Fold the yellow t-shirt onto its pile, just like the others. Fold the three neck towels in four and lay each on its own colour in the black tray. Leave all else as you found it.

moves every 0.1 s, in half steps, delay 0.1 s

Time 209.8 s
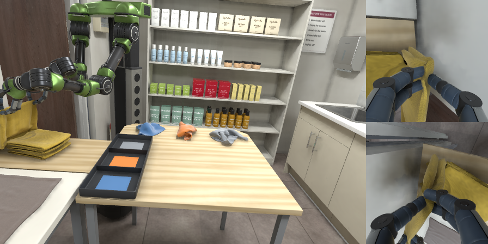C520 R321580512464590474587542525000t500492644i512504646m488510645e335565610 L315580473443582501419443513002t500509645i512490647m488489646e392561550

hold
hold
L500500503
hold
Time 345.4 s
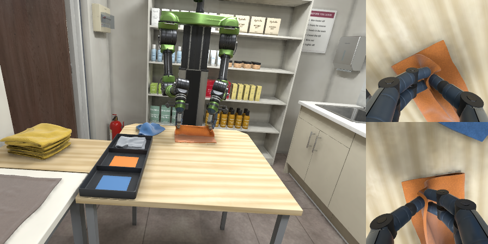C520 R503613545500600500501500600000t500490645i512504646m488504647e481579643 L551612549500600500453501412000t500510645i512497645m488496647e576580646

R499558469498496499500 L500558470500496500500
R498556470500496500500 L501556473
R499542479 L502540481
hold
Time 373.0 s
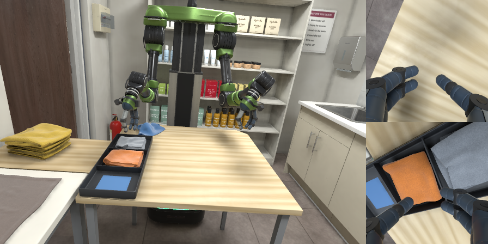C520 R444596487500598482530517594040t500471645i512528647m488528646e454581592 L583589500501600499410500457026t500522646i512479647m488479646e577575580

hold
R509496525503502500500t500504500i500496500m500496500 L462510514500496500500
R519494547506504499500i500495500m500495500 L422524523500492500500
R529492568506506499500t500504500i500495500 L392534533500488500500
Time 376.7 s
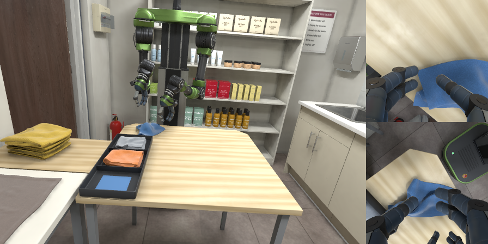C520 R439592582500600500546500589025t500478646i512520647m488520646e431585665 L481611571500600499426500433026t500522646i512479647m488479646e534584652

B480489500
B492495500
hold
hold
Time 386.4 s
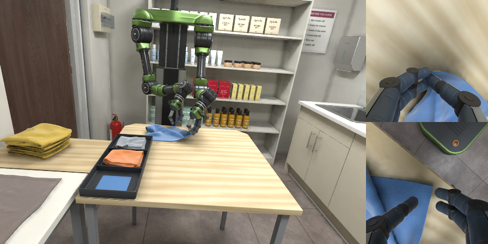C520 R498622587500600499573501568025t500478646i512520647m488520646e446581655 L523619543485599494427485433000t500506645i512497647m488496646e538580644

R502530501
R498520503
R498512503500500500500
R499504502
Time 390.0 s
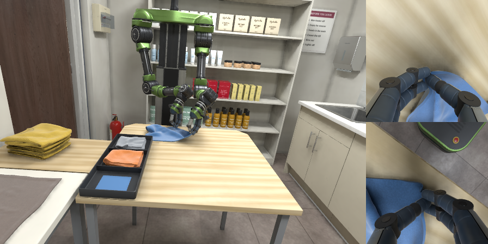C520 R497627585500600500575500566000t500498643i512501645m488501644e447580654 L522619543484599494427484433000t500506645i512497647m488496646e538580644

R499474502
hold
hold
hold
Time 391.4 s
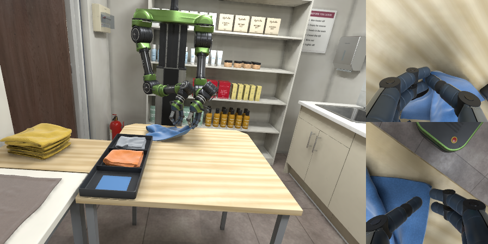C520 R499622585500600500576500565017t500481645i512515646m488515646e448580653 L521609545484599494427484433000t500506645i512497647m488496646e538580643

R505496504 L493438512
R502496504498502499500m500502500 L493454510
L495472506
hold
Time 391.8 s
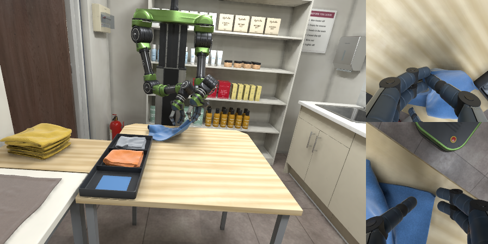C520 R499621586500600500577500564029t500476646i512522646m488523646e449580653 L521601546484599494427484433000t500506645i512497647m488496646e538579642

hold
hold
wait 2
R513500490500506500500 L499498502497502510500
R526500480500514500500 L500498503494504521500
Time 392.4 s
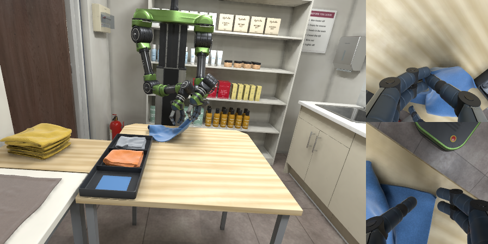C520 R499621586500600499577500563029t500476646i512523646m488523646e449580653 L521600546484599494427484433000t500506645i512497647m488496646e538579642

R537500468500520500500 L502498504492506530500
R540502468500520500500 L505500504493506532500
R531514473500516500500 L503500502493506525500
R519528482
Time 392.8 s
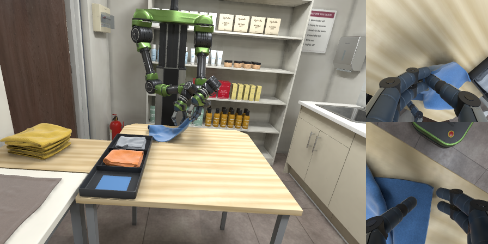C520 R504622582500600500582500557029t500476646i512523646m488523646e454577648 L521600546472596492428473436000t500506645i512497647m488496646e540580643

R507534490
R500532497 Li500515492
R497522500
hold
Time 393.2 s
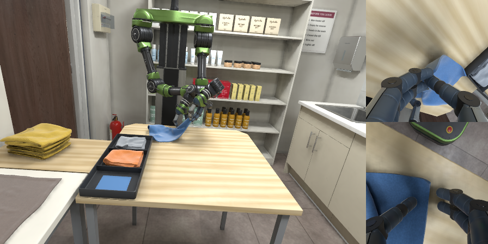C520 R507626579500600500585500553029t500476646i512523646m488523646e457575646 L521600546465593490429467437000t500505644i512501645m488496646e540580644

hold
hold
hold
hold
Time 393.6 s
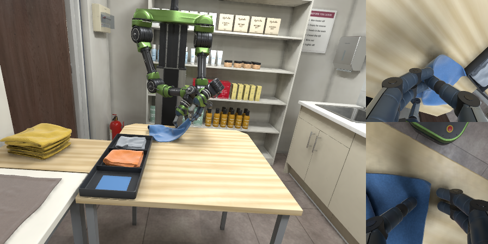C520 R507628579500600500585500553029t500476646i512523646m488523646e457575646 L521600546465593490429467437000t500505644i512501645m488496646e540580644

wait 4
R496500499t500504500i500497500m500496500
R492502497t500505500i500496500m500495500
R489502494t500505500i500496500
R489502494t500505500i500496500m500495500
R488502493t500505500i500496500m500495500
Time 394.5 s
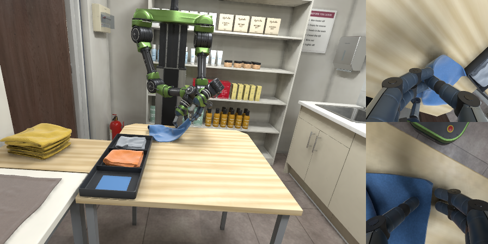C520 R506628579500600500585500553021t500480645i512519646m488519646e456575646 L521600546465593490429467437000t500505644i512501645m488496646e540580644

R488500493t500505500i500496500m500495500
R489500494t500504500i500496500m500495500 L499498502
Rt500504500i500496500m500495500
Rt500504500i500496500m500495500
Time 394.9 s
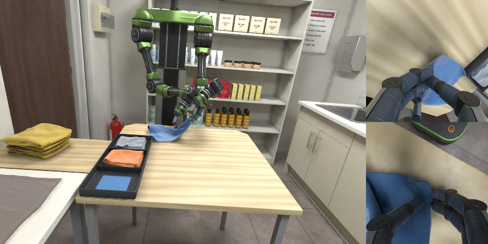C520 R504628577500600500585500553010t500487645i512515646m488514647e456576645 L521600546465593490429467437000t500505644i512501645m488496646e540580644

Rt500504501i500495500m500495500
Ri500495500m500494500
Rt500505500i500495500m500494499
Rt500500499i500494500m500493499
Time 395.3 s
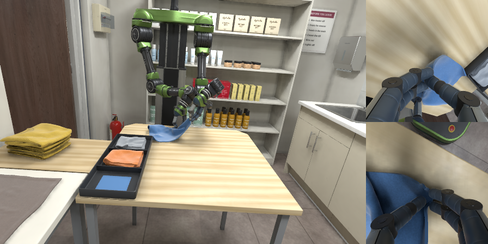C520 R504628577500600500585500553003t500490646i512511647m488510648e456576645 L521600546465593490429467437000t500505644i512501645m488496646e540580644

Rt500500499i500494500m500492499
Ri500493499
R499502502i500493499m500493499
Rt500504499i500496498m500495498
Rt500507497i500495497m500493496
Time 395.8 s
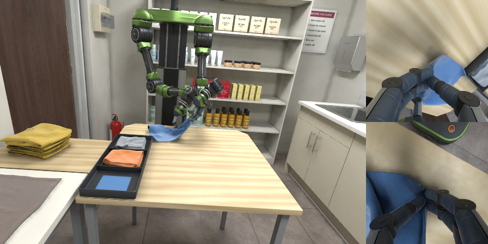C520 R504628577500600500585500553000t500488646i512505648m488505648e456576645 L521600546465593490429467437000t500505644i512501645m488496646e540580644

Rt500514494i500490495m500488494
Rt500521489i500484492m500484491
Rt500524486i500481489m500481489
Ri500482490
R499500502t500521488
hold
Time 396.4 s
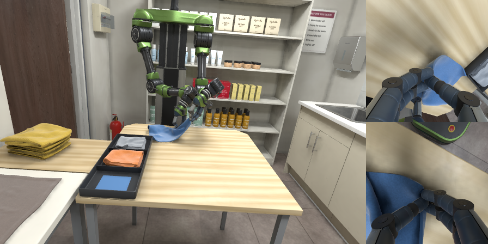C520 R504628577500600500585500553000t500494643i512500645m488502646e456576645 L521600546465593490429467437000t500505644i512501645m488496646e540580644

hold
R496488502
R495476504
R494466505
R495462506
R495470506
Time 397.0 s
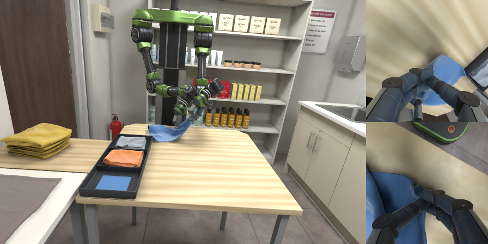C520 R504625577500600500584500554000t500495643i512499644m488502646e455576646 L521600546465593490429467437000t500505644i512501645m488496646e540580644

hold
hold
hold
hold
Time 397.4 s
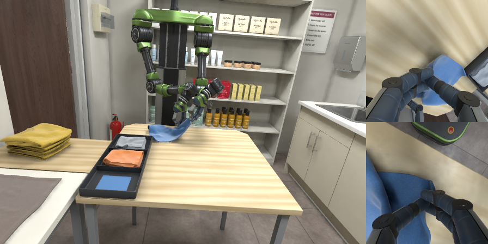C520 R503622578500600500584500553000t500495643i512499644m488502646e455576646 L521600546465593490429467437000t500505644i512501645m488496646e540580644

R488468503497494500500 L501494496501498496500
R478438503497488500500 L503488490500496493500
R468410503494482501500 L505484484502494491500
R463398499494480501500 L507482480503492490500
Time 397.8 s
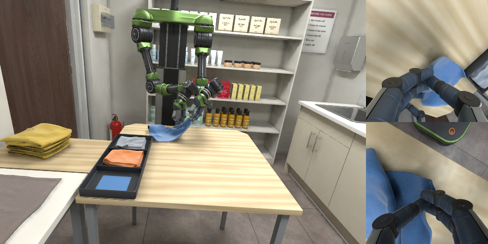C520 R502617578500600499583501556000t500495643i512499644m488502646e454576647 L521599545467594490429469437000t500505644i512501645m488496646e540580644

R461394498493478502500 L509482479503492490500
R461396495493478502500 L507480480501492488500
R460404487493476502500 L502468484501492488500
R457414477495474504500 L496452489499490489500
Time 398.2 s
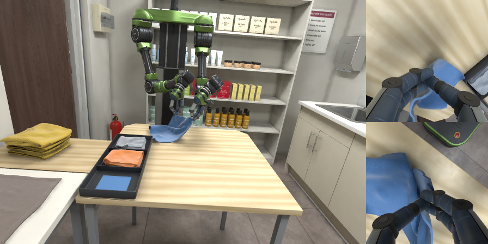C520 R496601577500600495575503566000t500495643i512499644m488502646e452577648 L523597542473596490430474433000t500505644i512501645m488496646e540578640

R456420469495472504500 L489438494499490489500
R454422465495472504500 L487434497499488489500
R451424459492472504500 L488428496499488489500
R450426457492472504500 L488426496499488489500
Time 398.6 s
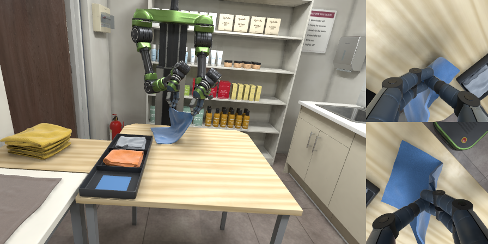C520 R489588572499600492565506576000t500496643i512499644m488502646e451577646 L522588540479597488433477429000t500505644i512501645m488496646e539577637

R453430456492470504500 L488426496499488489500
R456430456494470505500 L488424496497488490500
R455424450495472504500 L482418494499488492500
R451416442495472504500 L478412493499486492500
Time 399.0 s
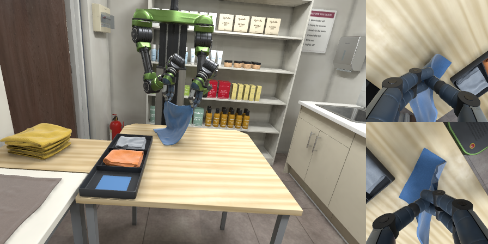C520 R482577565499599489552511585000t500496643i512499644m488502646e450576642 L520577539486598486436480425000t500505644i512501645m488496646e538575632

R448412440495474504500 L473408489498486493500
R445410440494472505500 L469408488498484493500
R448406440494472505500 L468410486498484493500
R448404440494472505500 L468410486499484494500
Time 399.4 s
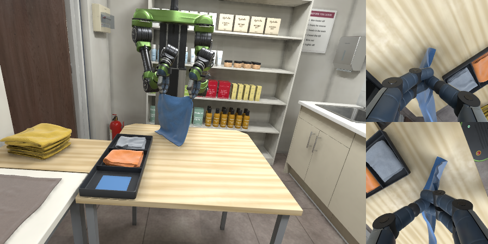C520 R475564555498599486539514591000t500496642i512499644m488502646e451572633 L517563537490598485442482421000t500505644i512501645m488496646e535571624

R448404440495474504500 L467410487499486494500
R448410437495474504500 L465414486499486494500
R447426424496476505500 L462428468499486494500
R447442409498480503500 L459444445498486496500
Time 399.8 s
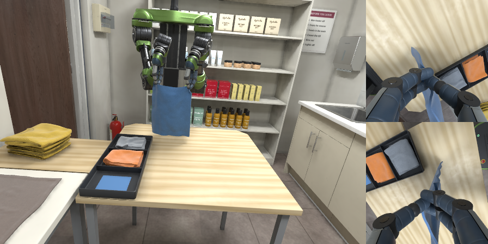C520 R467549545499599483525517595000t500496642i512499644m488502646e450566622 L512550534495599484448483416000t500504644i512501645m488496646e530564615

R448454394499482504500 L455456427498486496500
R453462393499484502500 L456466423498486496500
R467472422 L467476442
R481484455
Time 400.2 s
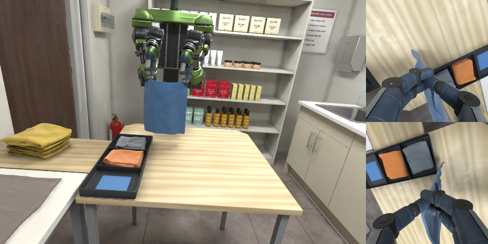C520 R459542529498599483515517597000t500496642i512499644m488502646e447557610 L505543523498599483454484413000t500504644i512501645m488496646e525556607

R492490484497498500500
hold
hold
hold
